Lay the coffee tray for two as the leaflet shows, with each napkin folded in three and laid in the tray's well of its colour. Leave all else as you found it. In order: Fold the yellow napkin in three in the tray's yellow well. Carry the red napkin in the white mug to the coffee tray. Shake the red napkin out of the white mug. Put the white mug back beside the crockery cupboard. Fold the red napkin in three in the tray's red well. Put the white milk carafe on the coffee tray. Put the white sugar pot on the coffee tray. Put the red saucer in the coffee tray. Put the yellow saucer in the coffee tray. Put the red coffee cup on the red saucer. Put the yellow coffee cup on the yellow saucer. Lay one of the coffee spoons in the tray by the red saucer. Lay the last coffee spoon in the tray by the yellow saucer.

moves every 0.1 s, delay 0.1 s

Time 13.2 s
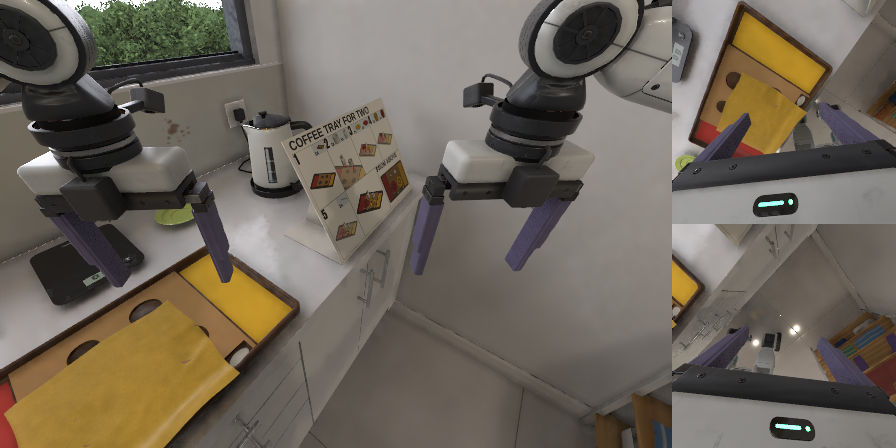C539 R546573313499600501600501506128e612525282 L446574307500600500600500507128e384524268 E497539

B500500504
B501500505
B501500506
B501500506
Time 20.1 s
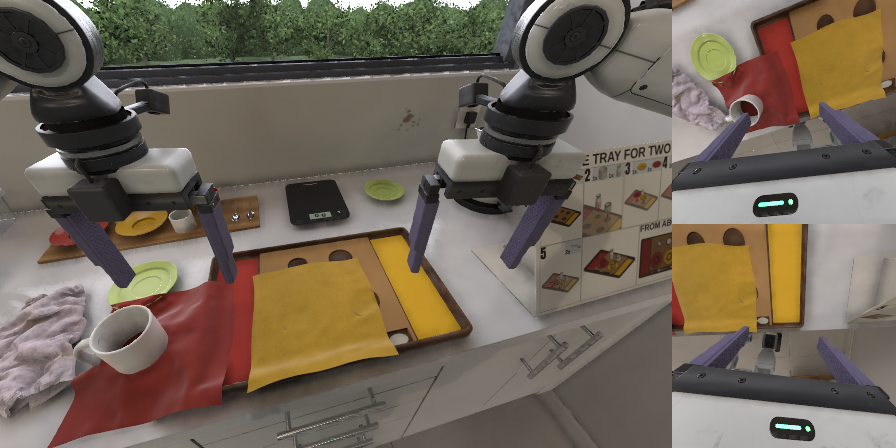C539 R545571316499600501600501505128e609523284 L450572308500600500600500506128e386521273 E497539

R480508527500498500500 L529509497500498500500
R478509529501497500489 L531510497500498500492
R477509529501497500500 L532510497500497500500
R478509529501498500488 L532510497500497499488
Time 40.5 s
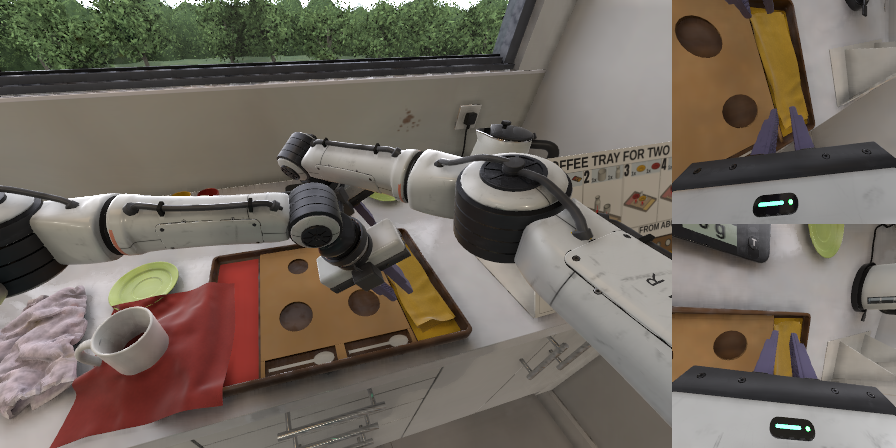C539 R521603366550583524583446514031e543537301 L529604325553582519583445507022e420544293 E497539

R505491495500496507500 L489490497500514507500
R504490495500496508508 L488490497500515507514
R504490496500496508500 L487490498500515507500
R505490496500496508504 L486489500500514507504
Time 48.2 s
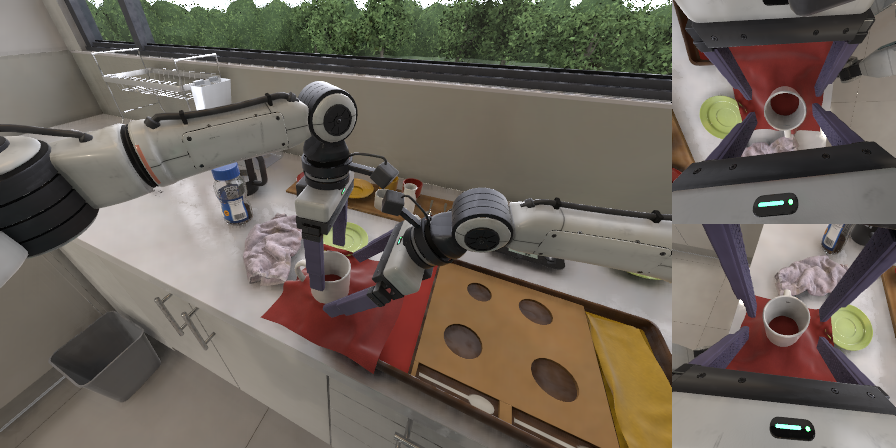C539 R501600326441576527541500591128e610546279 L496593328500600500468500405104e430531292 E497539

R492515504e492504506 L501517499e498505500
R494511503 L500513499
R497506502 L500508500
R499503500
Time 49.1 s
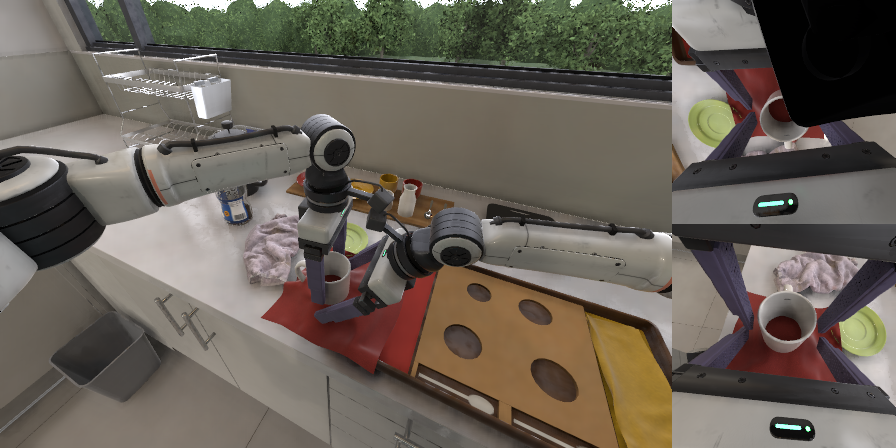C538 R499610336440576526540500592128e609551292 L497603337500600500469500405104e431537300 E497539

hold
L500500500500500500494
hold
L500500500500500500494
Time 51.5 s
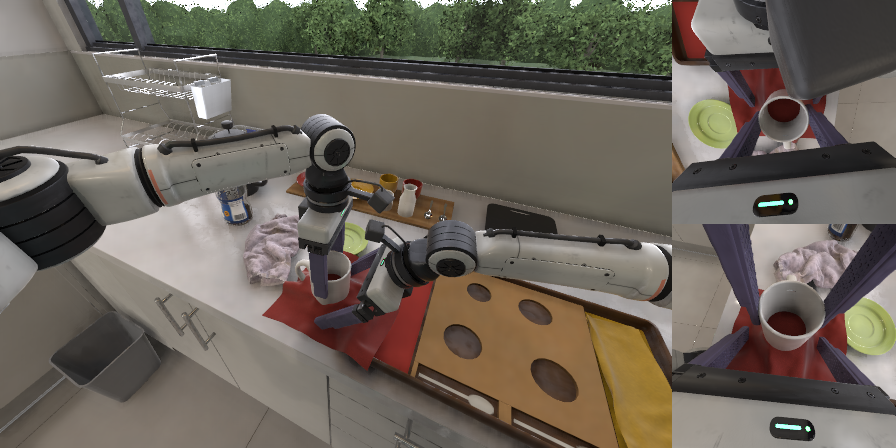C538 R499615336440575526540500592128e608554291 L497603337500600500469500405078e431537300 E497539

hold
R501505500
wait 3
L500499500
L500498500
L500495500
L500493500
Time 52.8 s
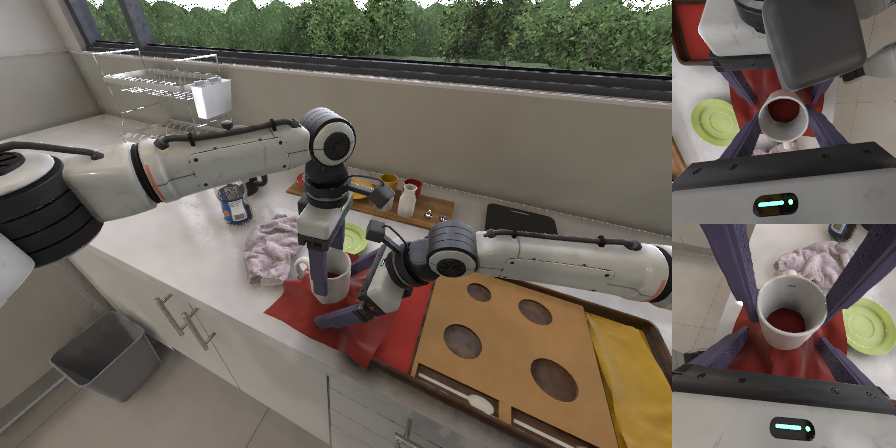C538 R499615337439575526540501592127e608554291 L497601337500600500469500405078e431535300 E497539

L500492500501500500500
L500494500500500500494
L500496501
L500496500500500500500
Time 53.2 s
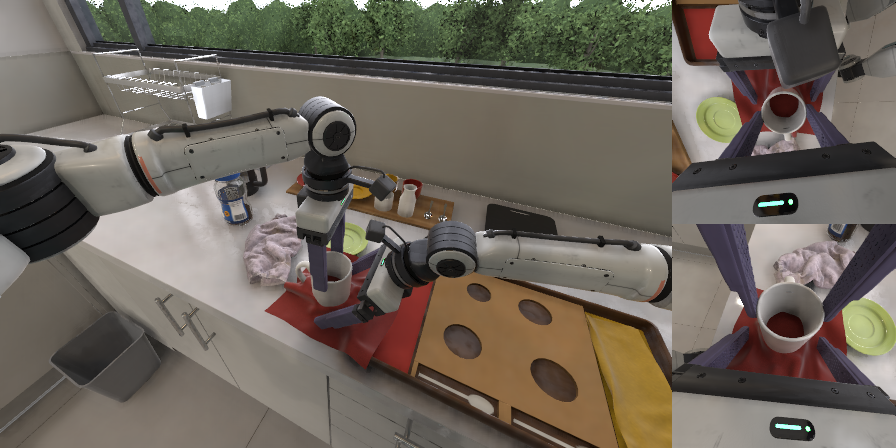C538 R498615337439575526540500592128e608554291 L497597337500600500469500405077e431534300 E497539

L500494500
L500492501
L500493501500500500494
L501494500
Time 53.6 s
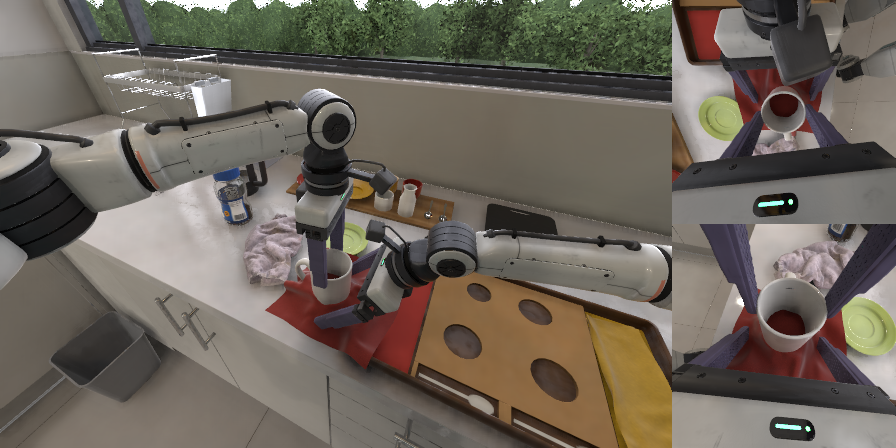C538 R499615337439575526540500592127e608554291 L497595337500600501469501405078e431533300 E497539

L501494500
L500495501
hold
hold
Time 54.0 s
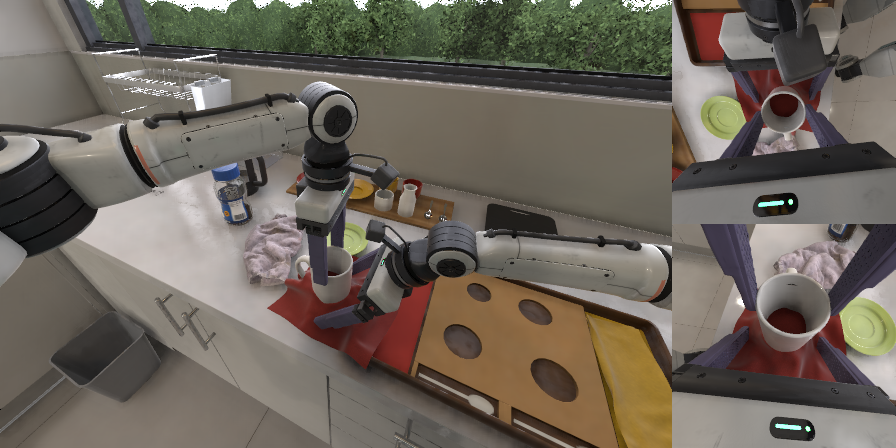C538 R498615337439575526540500592127e608554291 L497594337500600500469500405078e432532300 E497539

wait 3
L500499500
L500501500
L501503500
L501504500
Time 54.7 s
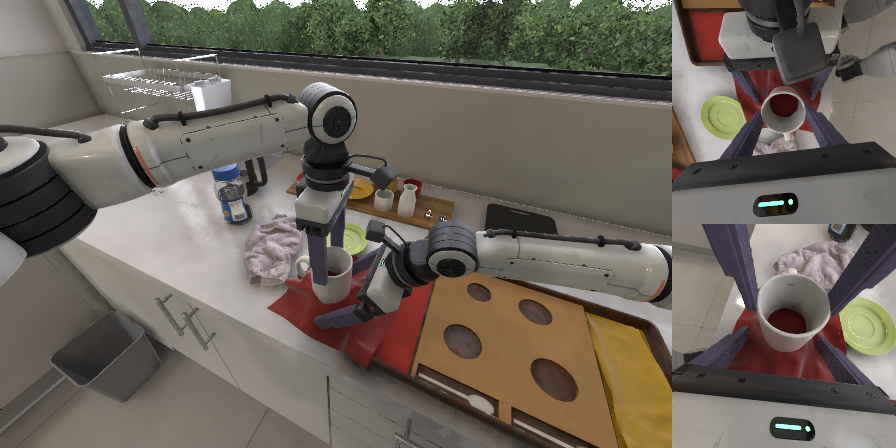C538 R498615337439575526540501592127e608554291 L497594337500600501469501405078e432533300 E497539

L500505500
L500505500
L500505500
L501505500
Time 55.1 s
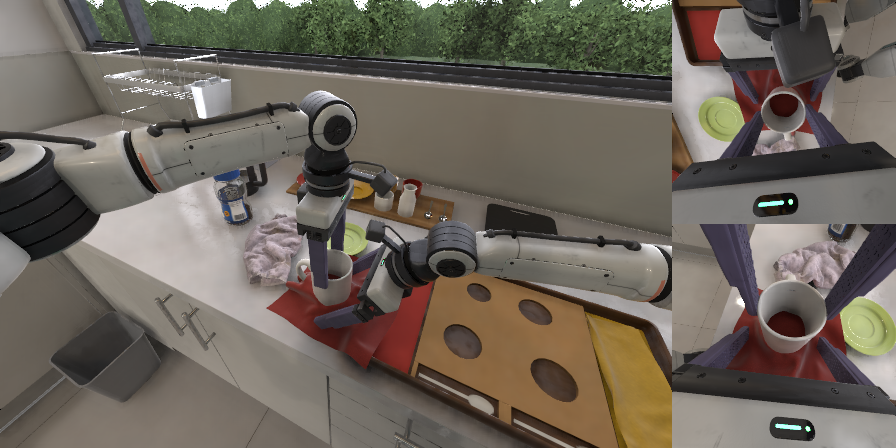C538 R499615337439575526540500592128e608554291 L497597337500600501469501405078e432534300 E497539

L500503500
L500502500
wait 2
L500500501
hold
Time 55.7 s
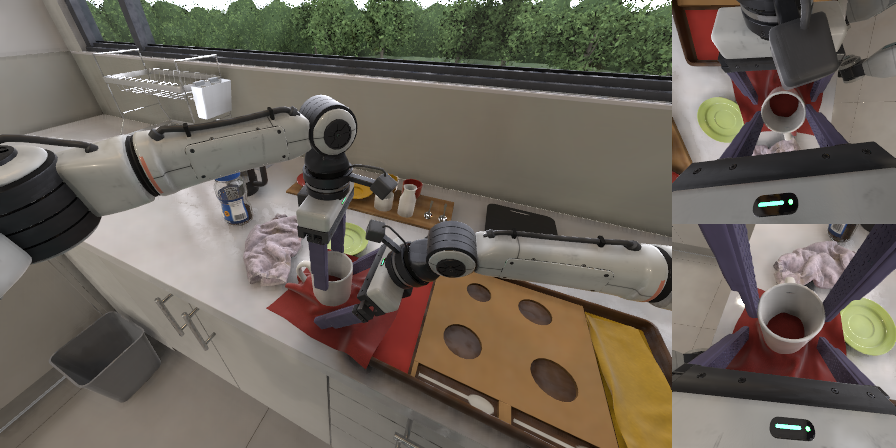C538 R499615337439575526540500592128e608554291 L497597337500600501469501405078e431534300 E497539

hold
L500500500
L500499500
hold
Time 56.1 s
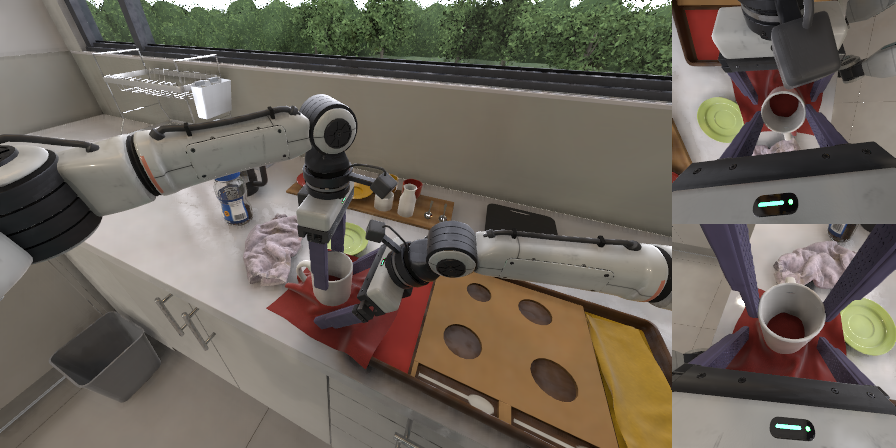C538 R498615337439575526540500592128e608554291 L497597337500600501469501405078e432534300 E497539

hold
hold
L500500501500500500514
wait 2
L500500500
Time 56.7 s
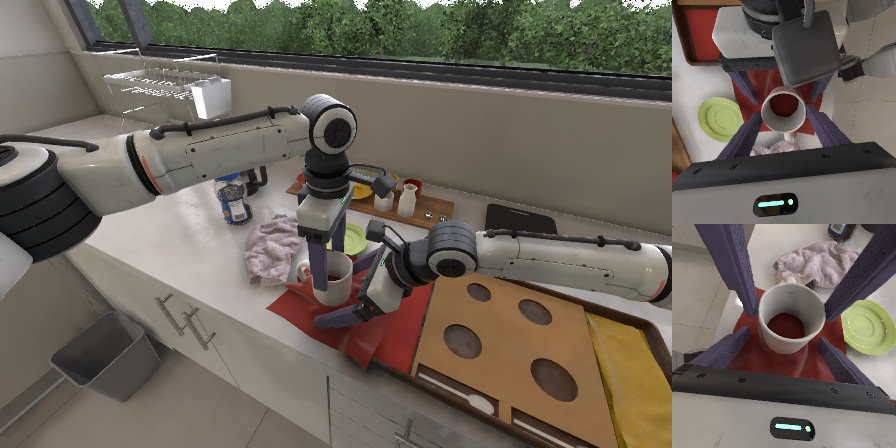C538 R499615337439575526540500592128e608554291 L497597337500600501469501405091e432534300 E497539

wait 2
L500501500
L500504500
L500507500
L500508500
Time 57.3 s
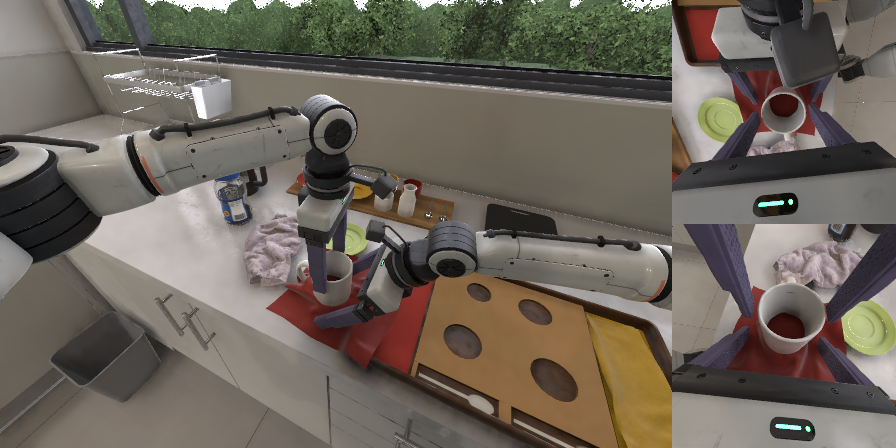C538 R498615337439575526540500592128e608554291 L497598337500600501469501405091e432535300 E497539

L500507500
L500506500
L500505500
L500505500
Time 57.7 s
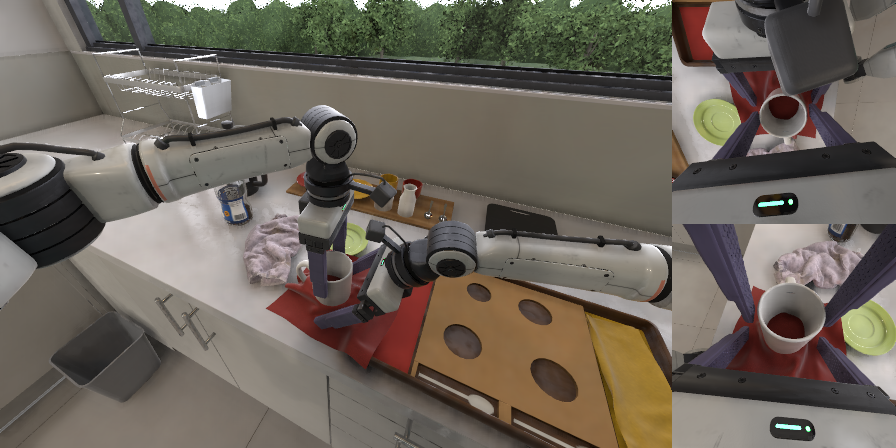C538 R498615337439575526540500592128e608554291 L497601337500600501469501405091e431536300 E497539

L501506501
L501506501
L501506500
L500506500
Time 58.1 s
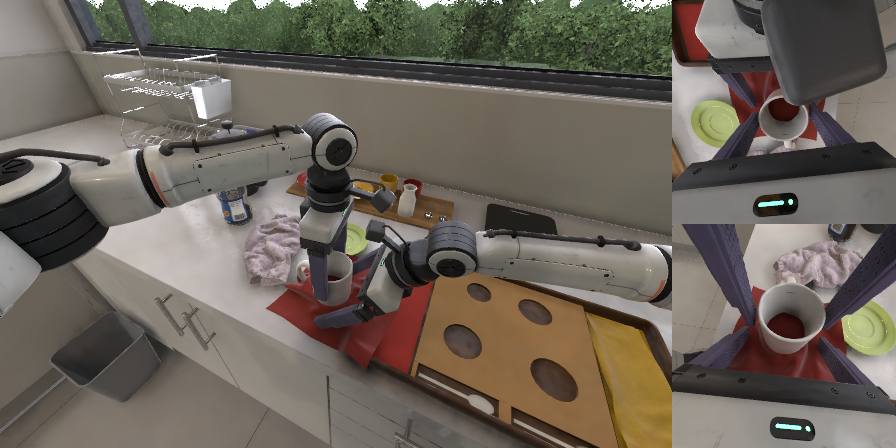C538 R499615337439575526540500592128e608554291 L498603337500600501469501405091e432538301 E497539

L500506500
L501505501
L501503501
hold
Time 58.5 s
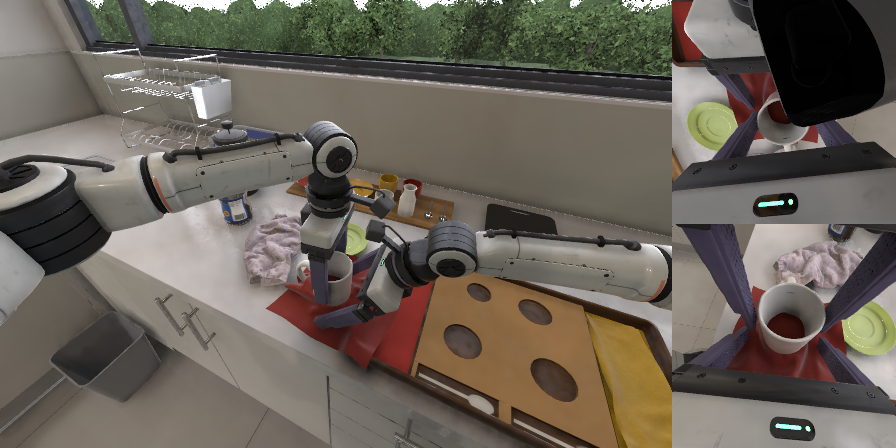C538 R499615337439575526540500592128e608554291 L498606337500600501469501405091e432539301 E497539

hold
L500500500500499500460
L500500500500499500460
L499500500500500500460
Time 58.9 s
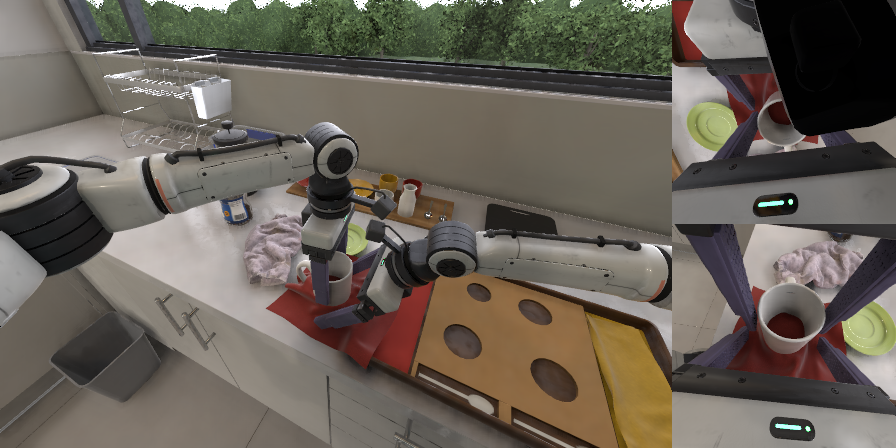C538 R498615337439575526540500592128e608554291 L498606337500600501470501405091e432539301 E497539

hold
L500500501499500500460
L500500501499500500490
L500500500500500500490
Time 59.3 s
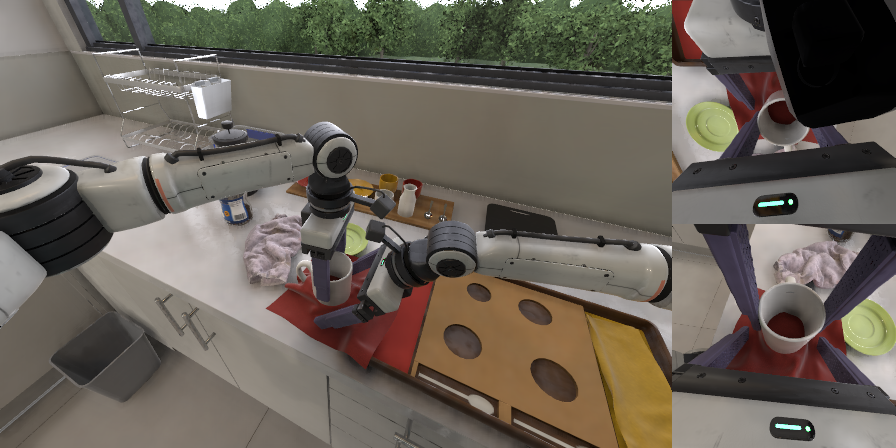C538 R499615337439575526540500592128e608554291 L498606337500600500470500405078e432539301 E497539

L500501500501500500490
L500500500500500500500
hold
hold
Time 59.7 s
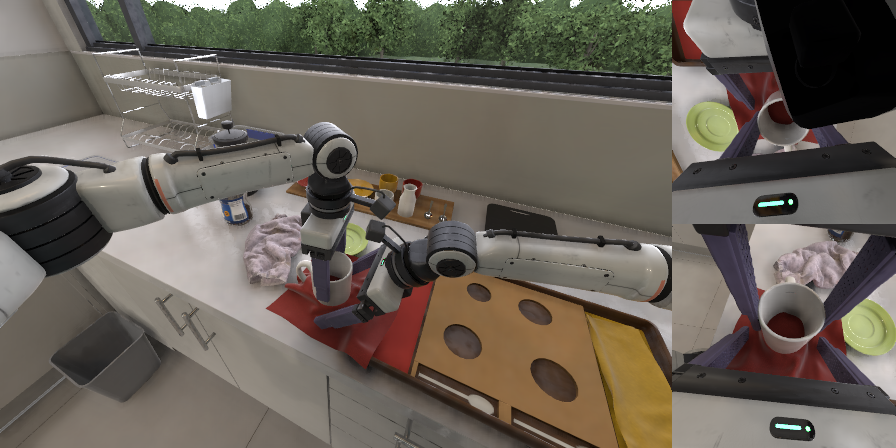C538 R499615337439575526540500592128e608554291 L498606337500600500470500405078e432539301 E497539

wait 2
R501507500
R501510500
R502512499
R502514499
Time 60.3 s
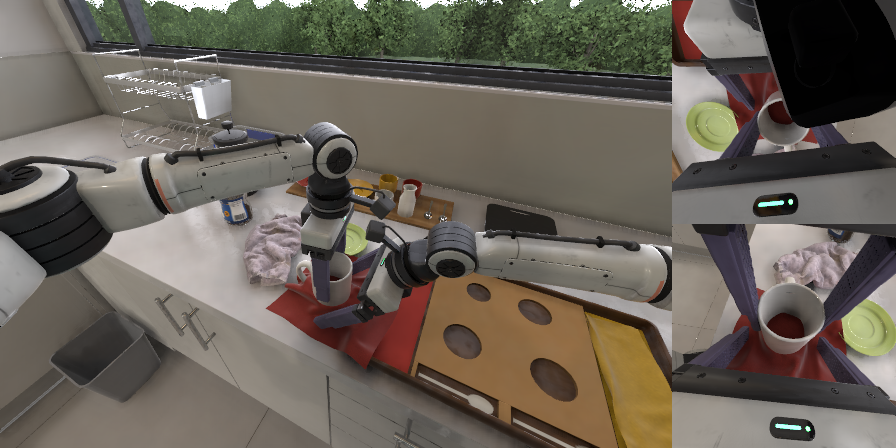C538 R498615337439574526540500592128e608555291 L498606337500600500470500405078e432539301 E497539

R502515499
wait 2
R502516499
R502517499 L500498501
L500497501
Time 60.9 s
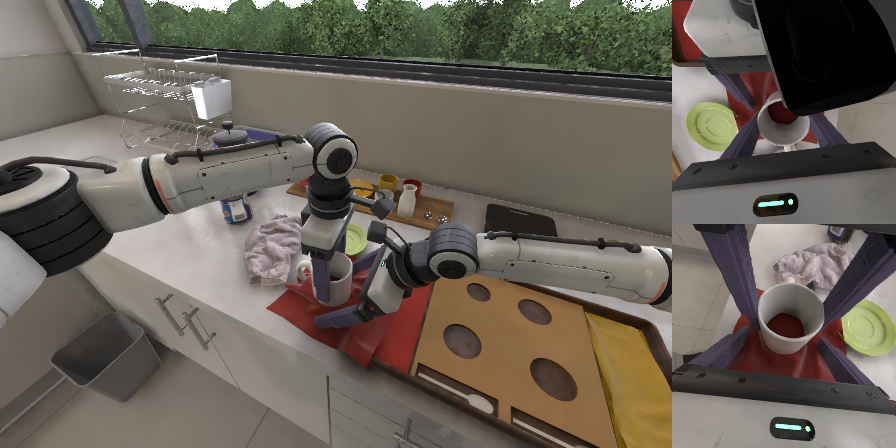C538 R498615337438574527540500592128e609555291 L498606337500600500470500405078e432539301 E497539

L500496502
L500496502
L500496501
L500497501
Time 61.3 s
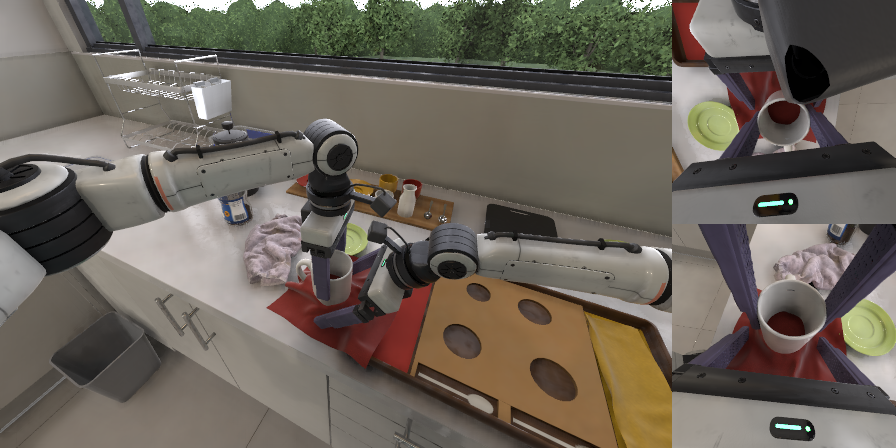C538 R498615337438574527540500592128e609555291 L498604337500600500470500405078e432538301 E497539

hold
hold
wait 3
L499500502
hold
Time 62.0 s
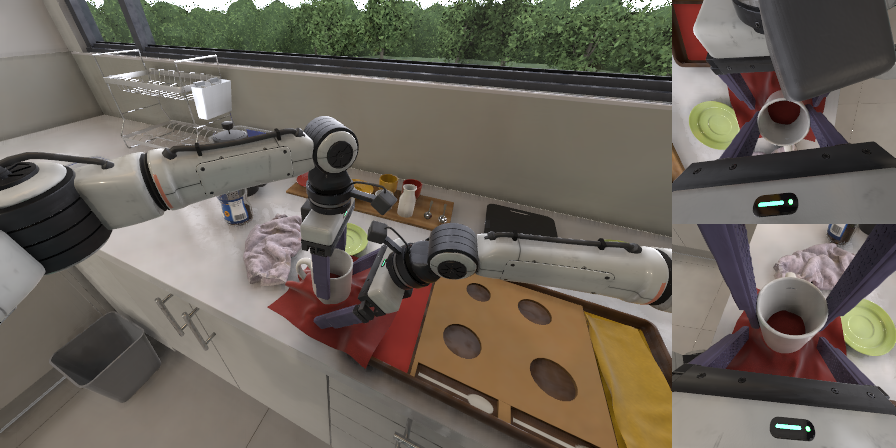C538 R498615337438574527540500592128e609555291 L498604337500600500469500405078e432538301 E497539

hold
L500500502
hold
hold
